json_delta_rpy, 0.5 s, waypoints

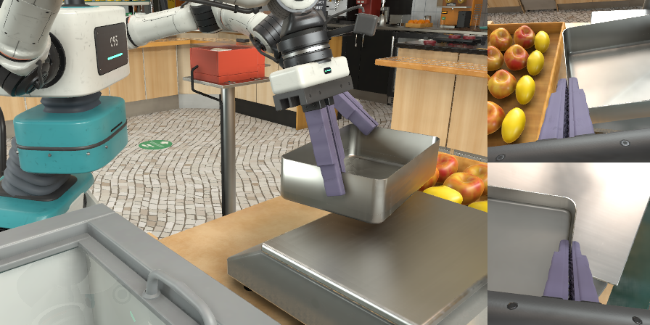R 590 -449 166, 25 -17 -95, -54 -84 0, 3. L 670 -207 187, 68 -44 -59, -54 -84 0, 2. Camera 508 -1067 410, -7 94 -33, 100 7 0

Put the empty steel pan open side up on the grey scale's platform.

{"right": {"position": {"x": 21.1, "y": -8.7, "z": -8.9}, "rotation": {"roll": -0.1, "pitch": 0.0, "yaw": 0.0}, "grip": 0.00}, "left": {"position": {"x": 21.6, "y": -8.5, "z": -8.5}, "rotation": {"roll": -0.3, "pitch": -0.3, "yaw": -0.1}, "grip": 0.00}}
